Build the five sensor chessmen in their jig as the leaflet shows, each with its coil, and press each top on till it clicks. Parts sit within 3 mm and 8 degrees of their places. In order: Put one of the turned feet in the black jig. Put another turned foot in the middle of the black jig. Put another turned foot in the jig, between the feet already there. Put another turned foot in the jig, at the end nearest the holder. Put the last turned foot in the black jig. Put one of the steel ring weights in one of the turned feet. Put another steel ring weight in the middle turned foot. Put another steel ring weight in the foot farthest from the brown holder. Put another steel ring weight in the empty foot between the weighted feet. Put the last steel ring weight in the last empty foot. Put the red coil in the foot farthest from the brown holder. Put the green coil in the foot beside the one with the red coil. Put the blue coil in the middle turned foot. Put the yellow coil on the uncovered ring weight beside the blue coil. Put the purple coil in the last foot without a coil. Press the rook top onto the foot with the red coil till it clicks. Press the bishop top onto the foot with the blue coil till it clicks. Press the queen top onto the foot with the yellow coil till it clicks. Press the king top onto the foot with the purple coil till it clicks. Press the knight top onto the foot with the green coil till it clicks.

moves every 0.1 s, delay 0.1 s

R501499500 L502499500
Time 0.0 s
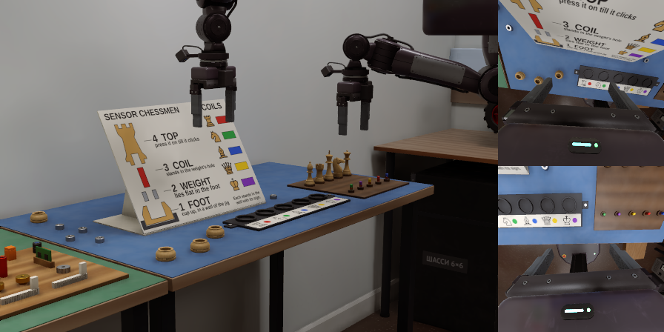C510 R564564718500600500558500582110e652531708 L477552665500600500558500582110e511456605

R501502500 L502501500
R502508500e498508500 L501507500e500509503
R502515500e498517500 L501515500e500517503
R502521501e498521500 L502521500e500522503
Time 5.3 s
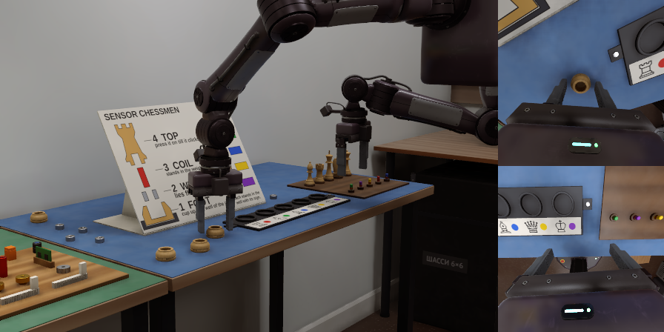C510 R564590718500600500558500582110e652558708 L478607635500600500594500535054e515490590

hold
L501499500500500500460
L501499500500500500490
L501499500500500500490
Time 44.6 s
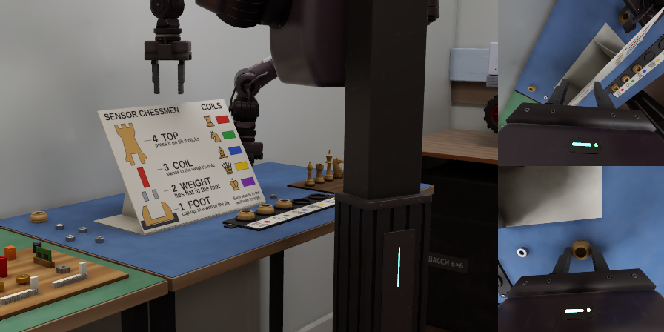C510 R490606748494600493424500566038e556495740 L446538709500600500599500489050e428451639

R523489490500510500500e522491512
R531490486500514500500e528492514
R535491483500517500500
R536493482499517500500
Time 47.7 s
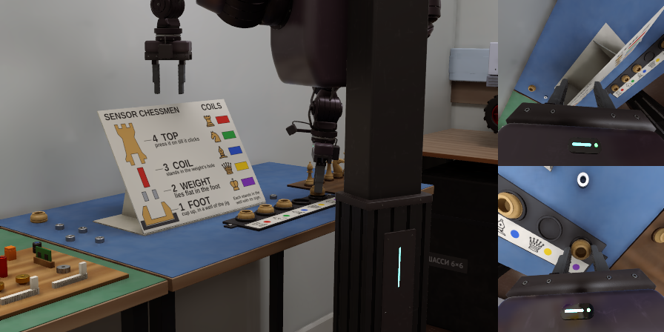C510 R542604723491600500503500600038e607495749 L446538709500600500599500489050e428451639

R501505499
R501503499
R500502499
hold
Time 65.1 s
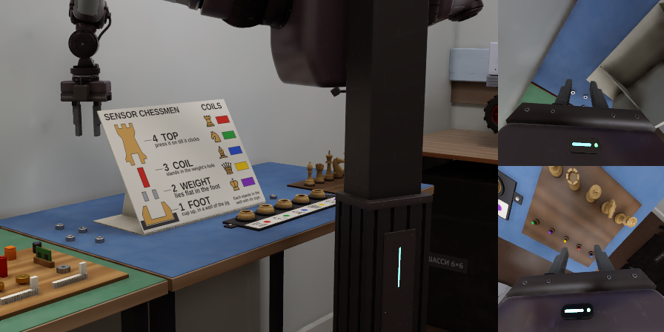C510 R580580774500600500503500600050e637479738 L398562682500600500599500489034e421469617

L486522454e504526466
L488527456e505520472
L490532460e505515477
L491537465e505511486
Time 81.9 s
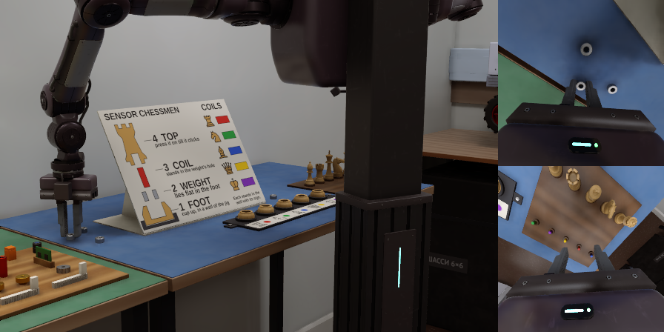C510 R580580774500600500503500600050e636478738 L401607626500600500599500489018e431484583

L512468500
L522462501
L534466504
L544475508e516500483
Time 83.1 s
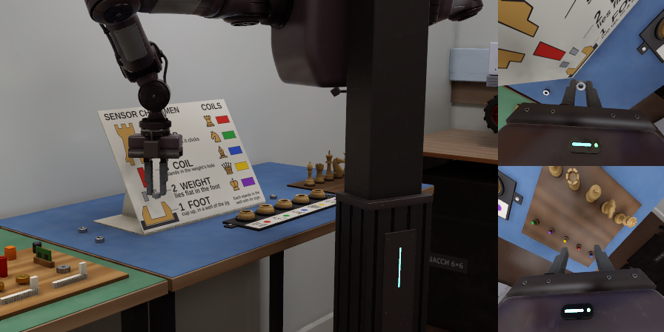C510 R580580774500600500503500600050e636478738 L448588642500600500599500489018e435483578

L544503529
L543503531
L543502532
L543502532
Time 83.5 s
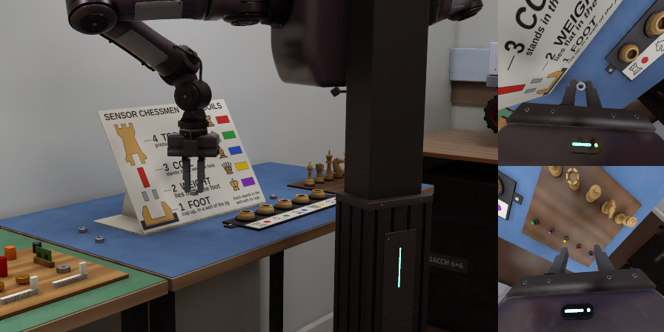C510 R580580774500600500503500600050e636478738 L468589655500600500599500489018e421488607

L542502533
L542502533e516513579
L541502533e524510573
L542502532
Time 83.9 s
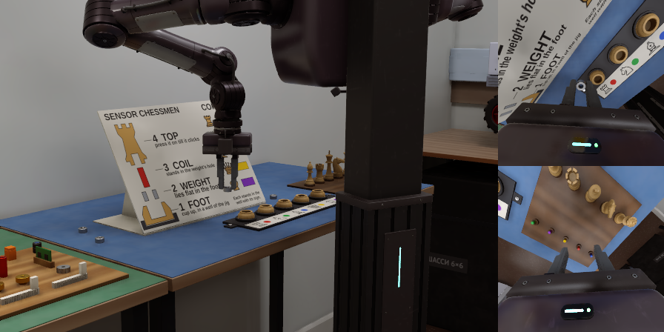C510 R580580774500600500503500600050e636478738 L486591671500600500599500489018e423495644

L543503531
L542503530e537501553
L539504527e538497546
L536504523e535503534
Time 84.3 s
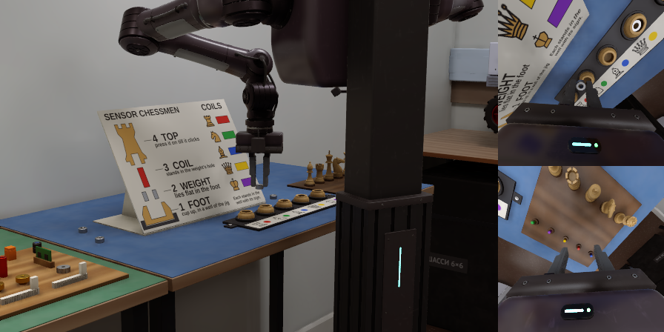C510 R580580774500600500503500600050e637479738 L505592685500600500599500489018e438498671

L529506517
L519507511
L509507505
L502507500
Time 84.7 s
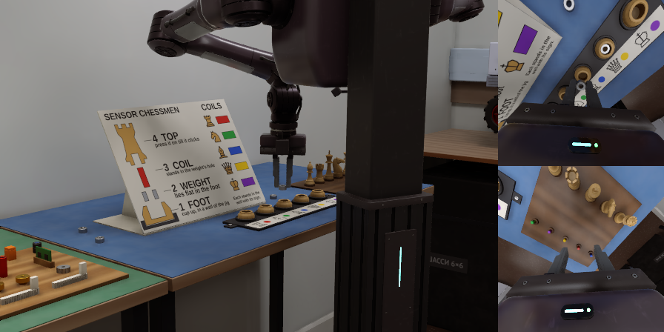C510 R581580774500600500503500600050e637479738 L518595694500600500599500489018e450501682

hold
hold
hold
L500500499
hold
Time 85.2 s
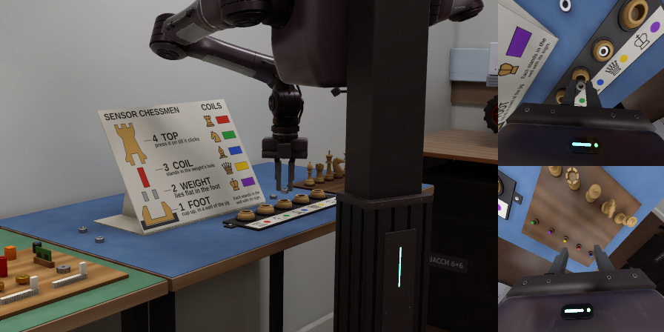C510 R580580774500600500503500600050e637479738 L519597694500600500599500489018e451502682

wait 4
L499499498
hold
hold
L499500499
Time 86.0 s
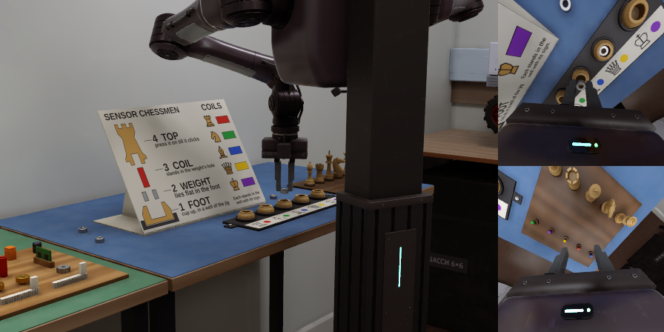C510 R580580774500600500503500600050e637479738 L519597694500600500599500489018e451502682

hold
L500501499
L500506499
L500511500
L499510500
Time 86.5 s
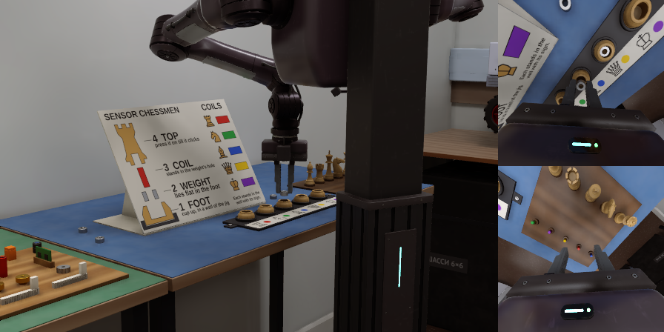C510 R580580774500600500503500600050e637479738 L519599694500600500599500489018e451503682

L499507499
L500505498
L500504499
hold
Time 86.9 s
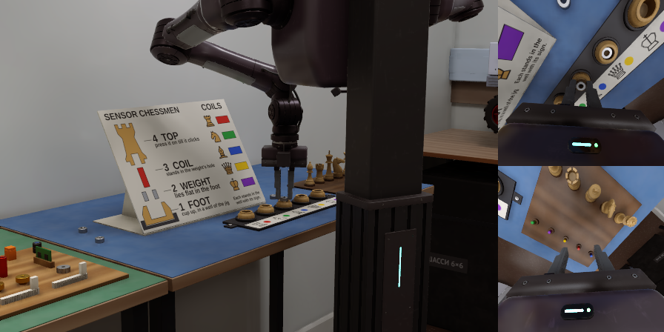C510 R580580774500600500503500600050e637479738 L519603694500600500599500489018e452505681

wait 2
L499499498500500500510
hold
L500499499
hold
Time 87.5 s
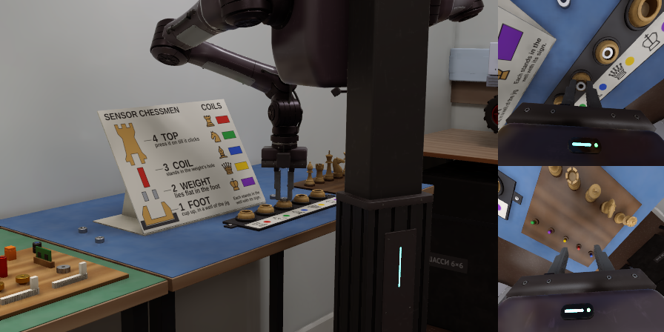C510 R580580774500600500503500600050e637479738 L518603694500600500599500489018e452505681

hold
hold
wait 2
L500498499
L499495498500500500506
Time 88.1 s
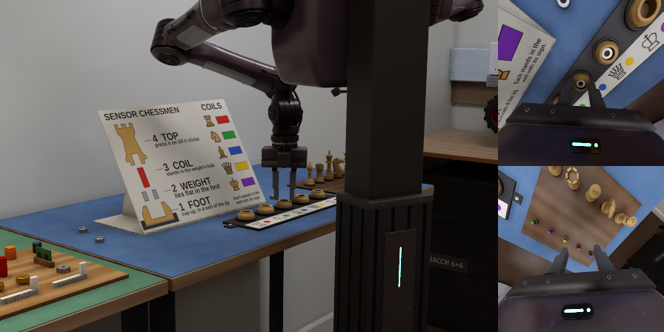C510 R580580774500600500503500600050e637479738 L519603694500600500599500489028e452505681

L496489496
L490485492
L479483484e480485488
L467483476e468482477
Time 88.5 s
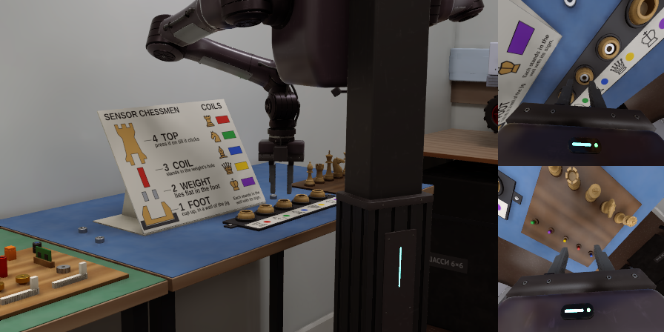C510 R580580774500600499503501600050e637479738 L515598692500600500599500489034e449503680

L460487471e463484467
L457490468
L457492469
L457494469
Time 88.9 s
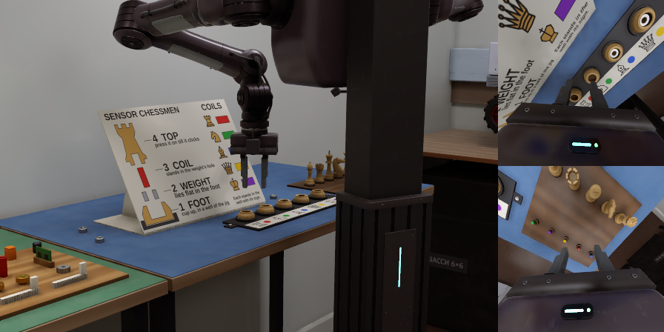C510 R580580774500600500503500600050e637479738 L497592680500600500599500489034e433496666

L457494468e472485437
L457494468e478483431
L457494469
L457494469e497493416
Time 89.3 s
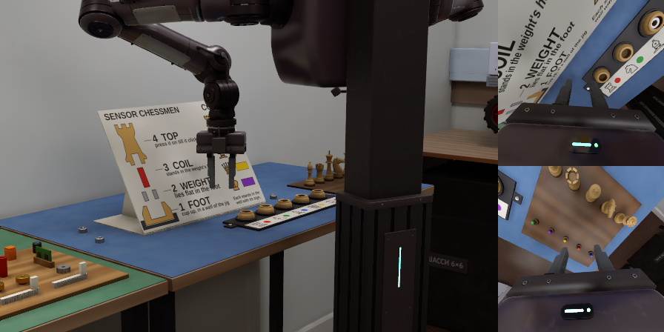C510 R580580774500600499503501600050e637479738 L478589666500600500599500489034e421489637

L457494468
L456495467
L457495468
L457494469
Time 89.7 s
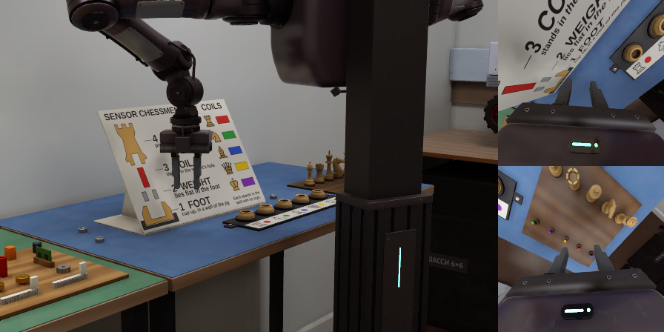C510 R580580774500600500503500600050e636478738 L459587652501600500599499489034e424486598

L457494470
L457495469
L457496468e529499467
L458499469e523500475
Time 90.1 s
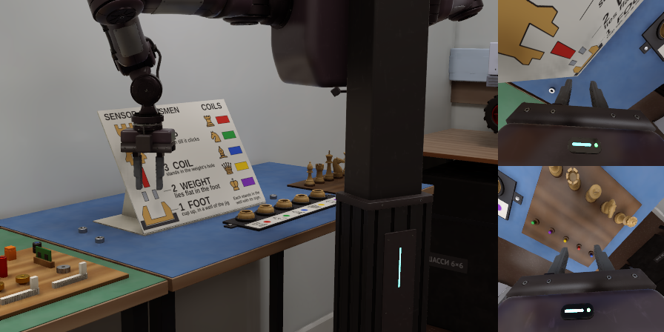C510 R580580774500600500503500600050e636478738 L440585638500600500599499489034e438483574

L459507470e515500487
L462515472
L470525479
L479531486
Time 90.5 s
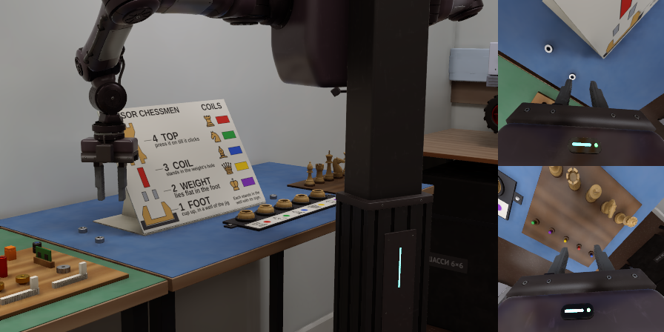C510 R580580774500600500503500600050e636479738 L422589626500600500599500489034e446483566

L489529491
L496523496
L501516498
L502509499
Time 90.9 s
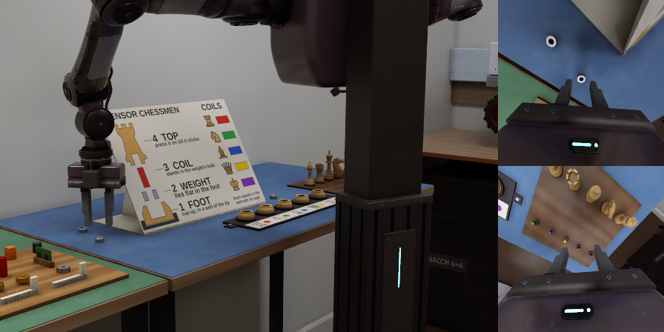C510 R580580774500600500503500600050e636479738 L417602622500600500599500489034e441483571

L501503500
hold
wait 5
L502499500
hold
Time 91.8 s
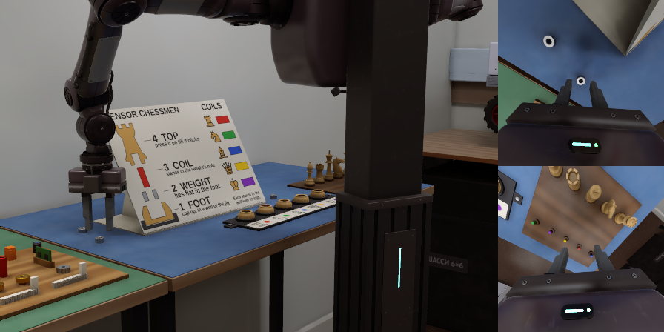C510 R580580774500600500503500600050e636479738 L417603623500600500599500489034e440483572

hold
hold
L501505499
L501509499
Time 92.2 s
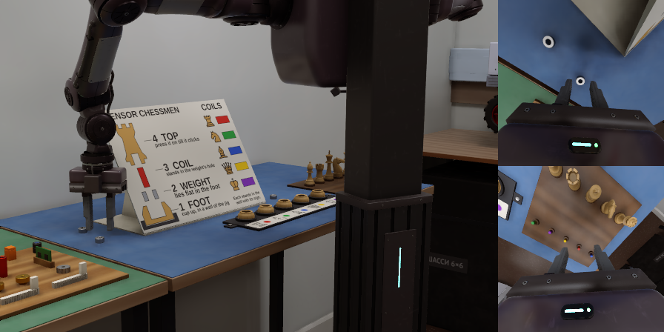C510 R580580774500600500503500600050e636479738 L418604623500600500599500489034e440483572

L500510500e490498509
L501509500500500500466e491498510
L501506500e493499508
L501503499e495498505
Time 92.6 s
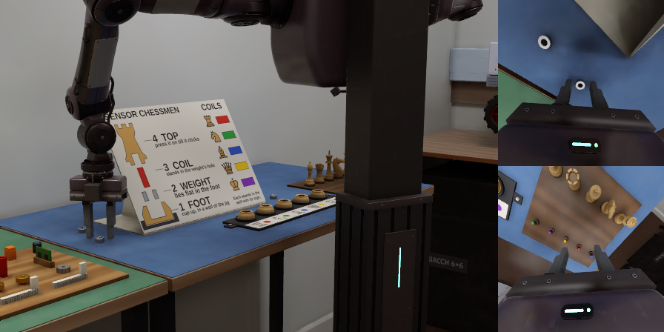C510 R580580774500600500503500600050e636478738 L418608623500600500599500489034e436483576

Le497499503
hold
hold
hold
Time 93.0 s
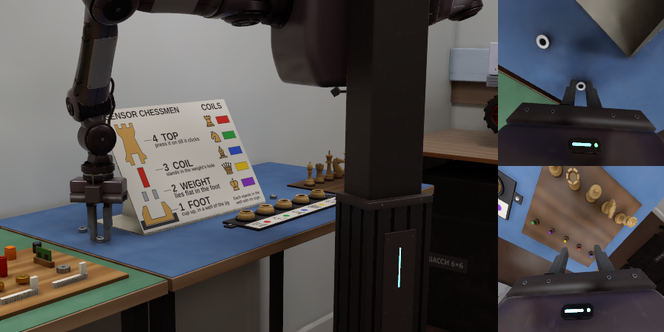C510 R580580774500600500503500600050e636478738 L418609623500600500599500489018e435482577

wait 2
L501497500
L501493500
L505489500
L513486501
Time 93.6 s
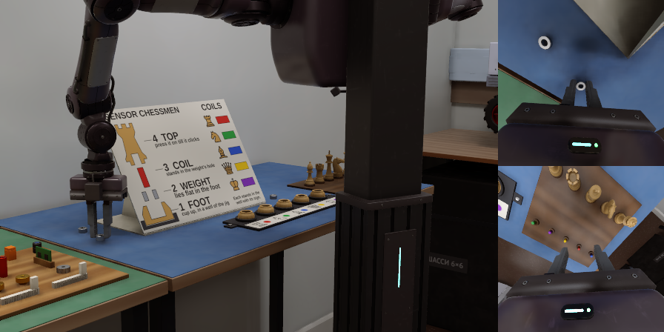C510 R580580774500600500503500600050e636478738 L418607623500600500599500489018e436482576

L527484506
L539486509
L544489514
L546492519
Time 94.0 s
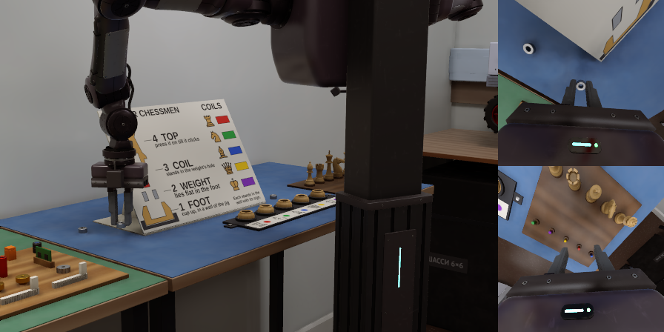C510 R580580774500600500503500600050e636478738 L431601626500600500599500489018e440480572

L545495524
L543497527
L541497530
L539497532
